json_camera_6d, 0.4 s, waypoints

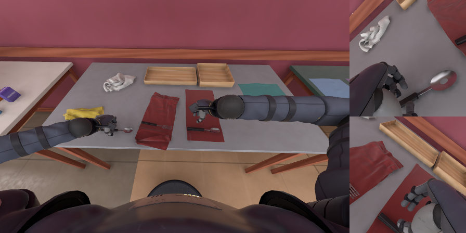R 108 4 555, -14 59 79, -11 -81 58, 23, tips 15 28 124, 24 66 126, 6 66 125, -10 40 66, -21 39 59. L -335 69 646, 0 59 81, 3 81 -59, 14, tips 18 -26 106, 17 -67 108, 7 -44 74, -10 -40 66, -21 -39 60. Base. Head 0 54. Camera 585, 0 -58 -81
{"right": {"position": [0.108, 0.004, 0.555], "rotation": [-0.984, 0.008, -0.180, -0.113, -0.806, 0.581], "gripper": 0.023, "thumb": [0.015, 0.028, 0.124], "index": [0.024, 0.066, 0.126], "middle": [0.006, 0.066, 0.125], "ring": [-0.010, 0.040, 0.066], "little": [-0.021, 0.039, 0.059]}, "left": {"position": [-0.335, 0.069, 0.646], "rotation": [1.000, -0.022, 0.017, 0.027, 0.810, -0.585], "gripper": 0.014, "thumb": [0.018, -0.026, 0.106], "index": [0.017, -0.067, 0.108], "middle": [0.007, -0.044, 0.074], "ring": [-0.010, -0.040, 0.066], "little": [-0.021, -0.039, 0.060]}, "base": [0.000, 0.000, 0.000], "head": [-0.001, 0.950]}

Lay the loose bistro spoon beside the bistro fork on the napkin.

{"right": {"position": [0.108, 0.004, 0.555], "rotation": [-0.984, 0.008, -0.180, -0.113, -0.806, 0.581], "gripper": 0.023, "thumb": [0.015, 0.027, 0.124], "index": [0.024, 0.066, 0.126], "middle": [0.006, 0.066, 0.125], "ring": [-0.010, 0.040, 0.066], "little": [-0.021, 0.039, 0.059]}, "left": {"position": [-0.334, 0.082, 0.669], "rotation": [0.999, 0.031, -0.021, -0.037, 0.810, -0.586], "gripper": 0.015, "thumb": [0.017, -0.026, 0.106], "index": [0.017, -0.067, 0.108], "middle": [0.006, -0.044, 0.074], "ring": [-0.010, -0.040, 0.066], "little": [-0.021, -0.039, 0.060]}, "base": [0.000, 0.000, 0.000], "head": [-0.001, 0.949]}
